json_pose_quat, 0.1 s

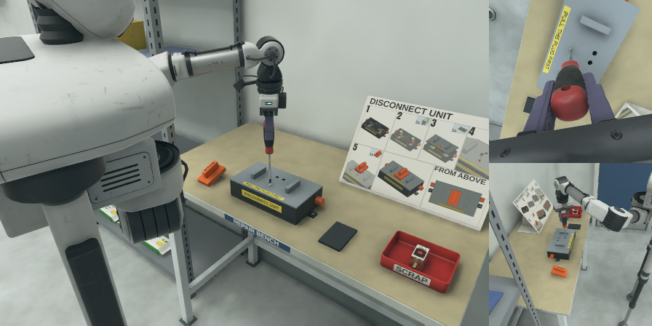R 657 193 239, 1 0 -100, 63 78 0, 31. Base. Camera 100 -541 649, 47 74 -48, 83 -55 -3
{"arm": {"position": [0.657, 0.193, 0.239], "rotation": [0.004, 0.334, 0.943, 0.001], "gripper": 0.031}, "base": [0.000, 0.000, 0.000]}

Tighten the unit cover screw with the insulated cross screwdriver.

{"arm": {"position": [0.657, 0.192, 0.239], "rotation": [0.002, 0.074, 0.997, -0.004], "gripper": 0.022}}
